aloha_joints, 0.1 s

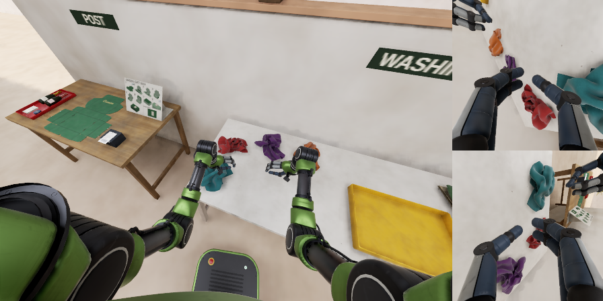R joints 8 16 89 8 -104 -82, 582 -172 209, 18 72 -67, 16 65 74, 15, tips 0 -17 146, 12 15 147, -12 15 147. L joints -8 13 94 7 -102 -56, 581 49 213, 31 -68 -67, -28 61 -74, 14, tips 0 16 146, 12 -14 147, -12 -15 147. Torso joints 748. Base. Head 8 52. Camera 99 8 967, 61 9 -79, 14 -99 0
[-0.135, 0.221, 1.635, 0.121, -1.778, -0.977, 0.11, 0.000, 0.016, 0.146, 0.012, -0.014, 0.147, -0.012, -0.015, 0.147, 0.132, 0.280, 1.548, 0.136, -1.809, -1.431, 0.12, 0.000, -0.017, 0.146, 0.012, 0.015, 0.147, -0.012, 0.015, 0.147, 0.748, 0.000, 0.000, 0.000, 0.140, 0.908]

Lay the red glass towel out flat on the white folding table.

[-0.133, 0.226, 1.626, 0.122, -1.777, -0.979, 0.11, 0.000, 0.016, 0.146, 0.012, -0.014, 0.147, -0.012, -0.014, 0.147, 0.130, 0.284, 1.540, 0.135, -1.807, -1.431, 0.12, 0.000, -0.017, 0.146, 0.012, 0.015, 0.147, -0.012, 0.015, 0.147, 0.748, 0.035, 0.007, 0.005, 0.140, 0.907]
